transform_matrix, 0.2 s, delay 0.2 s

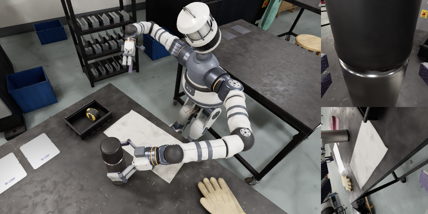R 365 -213 1019, 45 69 -57, -32 -48 -82, 120. L 648 248 1007, 79 -53 -29, -56 -83 0, 120. Camera 704 621 1683, -38 -56 -74, -85 53 4
right matrix: 0.836 -0.317 0.448 0.365 -0.548 -0.478 0.686 -0.213 -0.003 -0.819 -0.573 1.019; gripper: 0.120
left matrix: 0.242 -0.559 0.793 0.648 -0.163 -0.829 -0.535 0.248 0.956 0.000 -0.292 1.007; gripper: 0.120

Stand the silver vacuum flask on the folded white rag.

left matrix: 0.241 -0.558 0.794 0.648 -0.163 -0.830 -0.533 0.248 0.957 0.000 -0.291 1.007; gripper: 0.073
